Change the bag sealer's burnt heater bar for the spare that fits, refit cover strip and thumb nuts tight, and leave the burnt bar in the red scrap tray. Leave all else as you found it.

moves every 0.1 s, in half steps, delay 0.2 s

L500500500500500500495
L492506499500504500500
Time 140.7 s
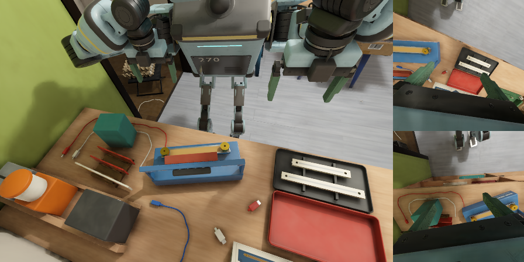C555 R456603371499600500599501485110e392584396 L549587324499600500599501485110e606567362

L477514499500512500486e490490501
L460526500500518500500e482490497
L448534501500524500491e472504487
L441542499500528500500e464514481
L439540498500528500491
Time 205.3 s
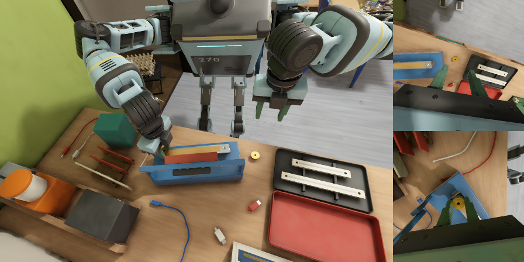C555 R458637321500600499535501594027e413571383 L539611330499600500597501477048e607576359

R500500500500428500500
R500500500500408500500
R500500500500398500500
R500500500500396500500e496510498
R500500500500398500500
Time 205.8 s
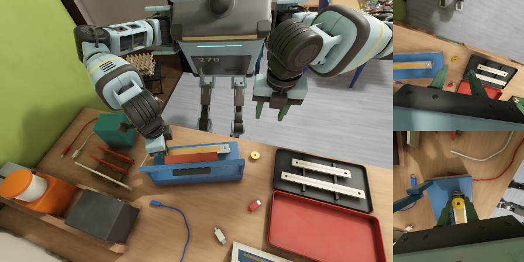C555 R458637321500600499465501594027e412575383 L539611330499600500597501477048e608576359

R500500500500398500500
R500500500500398500500
R502500499500398500500
R502498499500396500500e499508498
R502498499500396500500
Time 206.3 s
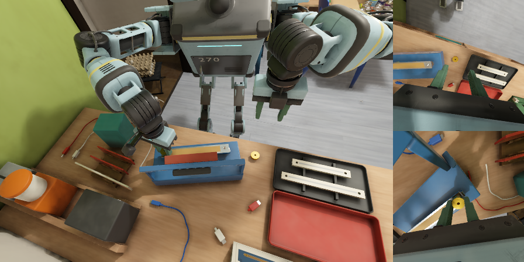C555 R457637321501600500403501524027e410579382 L539611330499600500597501476048e607576359

R502498499500396500500
R502498499500398500500
R503498497500398500500
R503498497500396500500e500504500
R503498497500396500500
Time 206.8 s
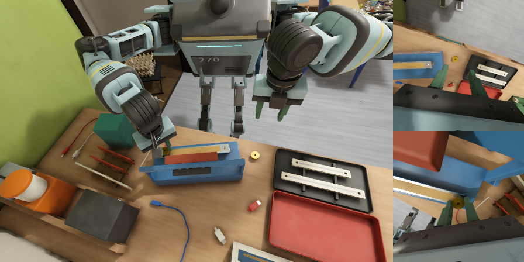C555 R457636321500600501433501426027e410582381 L539611330499600500597501477048e607576359

R504498499500398500500
R504498499500398500500
R503498500500396500500
R503498500500396500500e500502500
R503498500500396500500
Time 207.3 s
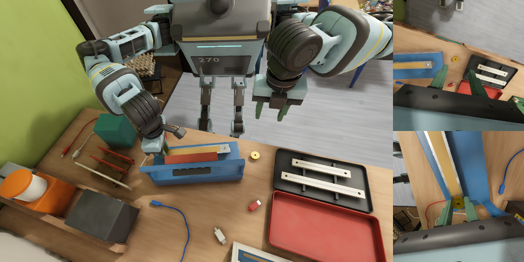C555 R457636321499600501525501403027e409585381 L539611330499600500597501477048e607576359

R501498502500396500500
R501498502500398500500
R501498502500398500500
R501500502500396500500
R501500502500396500500e500500500
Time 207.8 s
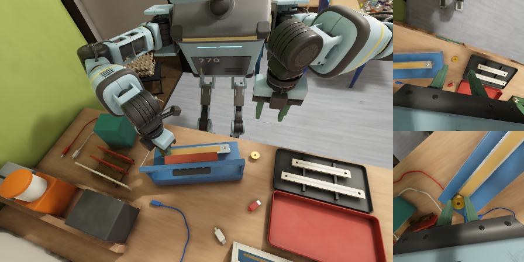C555 R458636321499600500591501458027e409587381 L539611330499600500597501477048e607577359

R501500502500400500500
R501500502500420500500
R498500501500442500500
R498500501500468500500
hold
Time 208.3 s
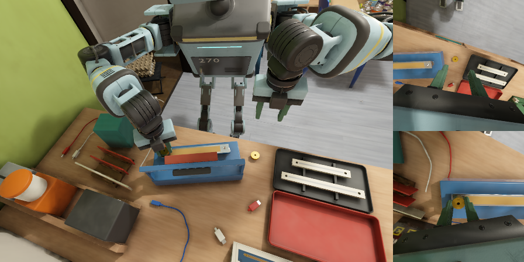C555 R458636321499600499593501537027e409588380 L539611330499600500597501477048e607577359

hold
R498500501500500500514
R498500501500500500513 L500500500
hold
hold
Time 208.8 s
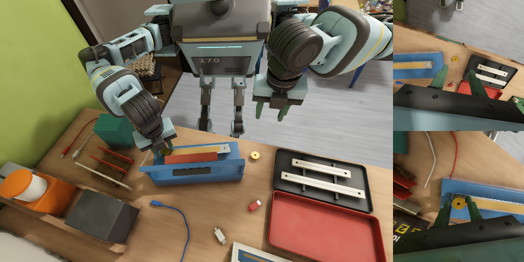C555 R458636321499600499591501541040e409588381 L539611330499600500597501476048e607577359

R500500500500504500500
R500500500500522500500
R500500500500546500500
R502500499500572500500
R502500499500592500500
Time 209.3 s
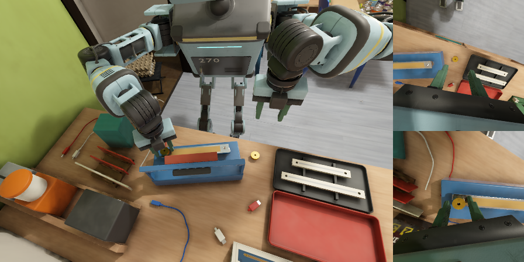C555 R458636321499600499597501524040e409588381 L539611330499600500597501477048e607577359

R500500500500602500500e501488502
R500500500502604499500
R501500502502602499500
R501502502500602500500
R500498500500602500500
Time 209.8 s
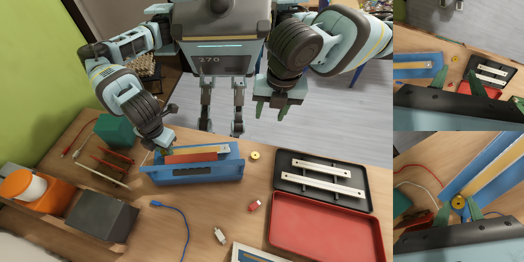C555 R458637321500600501577501436040e409586381 L539612330499600500597501476048e608576359

R500500500500604500500e503484503
R499500498500604500500
R500498500500602500500
R502500499500602500500
R500502500500602500500
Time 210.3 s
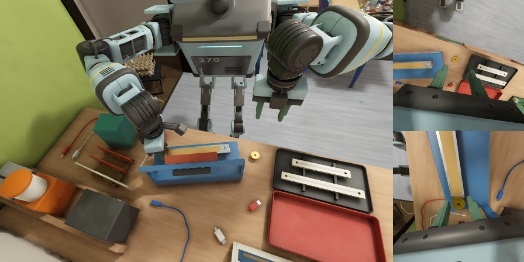C555 R458636321500600501490501401040e410583381 L539611330499600500597501477048e607576359

R500500500500602500500
R501498502500602500500e501484504
R501500502500604500500
R500500500500604500500
R500502500500602500500
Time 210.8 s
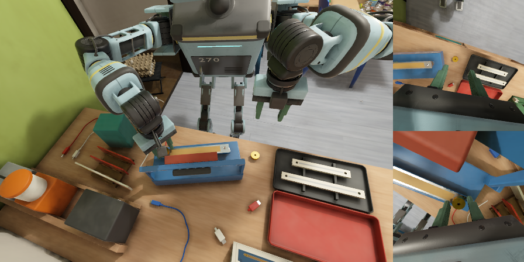C555 R458636321501600500407501462040e410581382 L539611330499600500597501476048e607576359

R500498500500602500500
R500498500500602500500e506486500
R500500500500604500500
R500500500500604500500
R499500498500602500500e507482502
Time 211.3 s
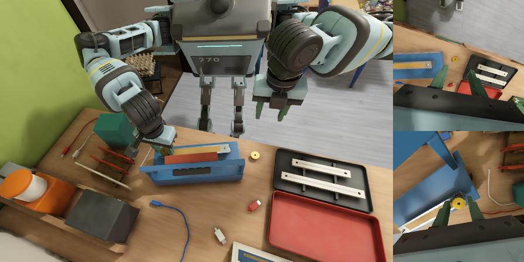C555 R458636321501600499417501556040e411578382 L539611330499600500597501477048e607576359

R500500500500602500500
R500500500500602500500
R500500500500604500500
R500500500500600500500
R500500500500580500500
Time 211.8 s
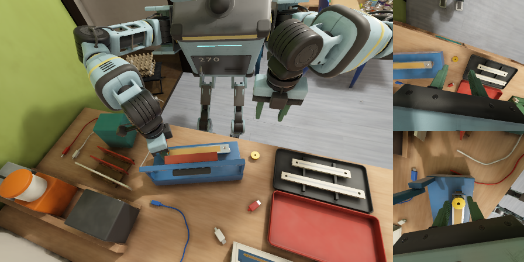C555 R458636321500600499500501600040e412574383 L539612330499600500597501476048e608576359

R501498502500558500500e507486502
R500500500502532499500
R500500500
R500500500500500500500
R500500500500500500480
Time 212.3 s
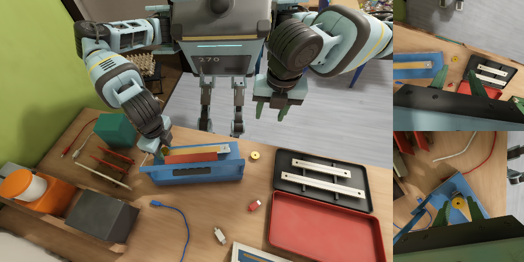C555 R458636321500600499536500593040e413572383 L539611330499600500597501477048e608576359

R500500500500500500500
hold
hold
R500500500500496500500
R500500500500478500500
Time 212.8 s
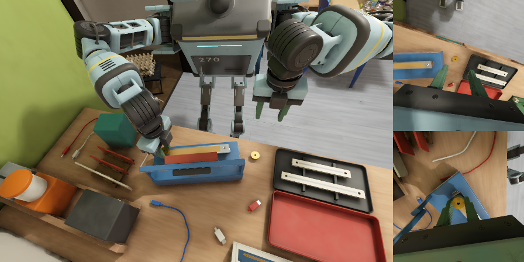C555 R458636321500600499536501593027e413572383 L539611330499600500597501477048e608576359

R500500500500454500490
R500500500500428500500
R500500500500408500500
R499500498500400500500
R499500498500398500500e496512498
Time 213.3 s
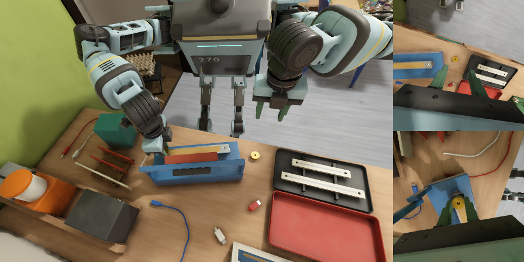C555 R458636321500600499485501599027e412574383 L539611330499600500597501477048e608576359

R499498498500396500500
R499498498500396500500
R499498498500398500500
R500498497500398500500e499508498
R500498497500396500500
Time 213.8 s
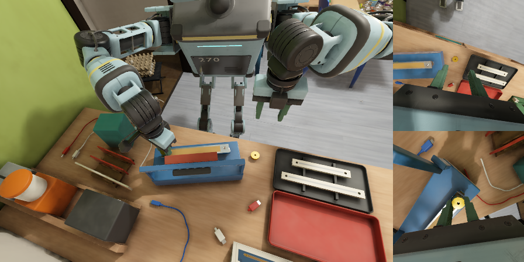C555 R458636321501600500406501533027e411578382 L539611330499600500597501477048e608576359

R500498497500398500500
R500498497499398498500
R502498499499396498500
R502498499499396498500e500504497
R502498499499398498500
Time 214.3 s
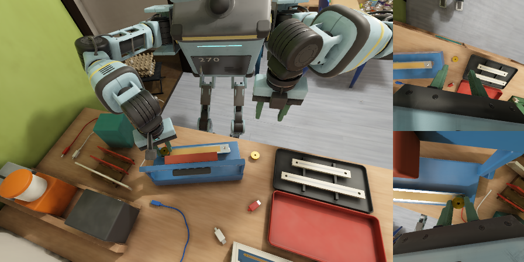C555 R457636321500600501415501448027e410582381 L539611330499600500597501477048e608576359

R502498499499398498500
R502498499500396500500
R503498500500396500500
R503498500502398499500
R503498500502398499500e498504501
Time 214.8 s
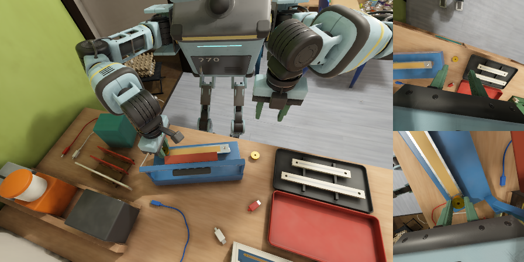C555 R457636321499600501506501400027e409584381 L539611330499600500597501476048e607576359

R503498500500396500500
R503498500500396500500
R503498500502396499500
R503498500502396499500
R503498500500398500500e500502500
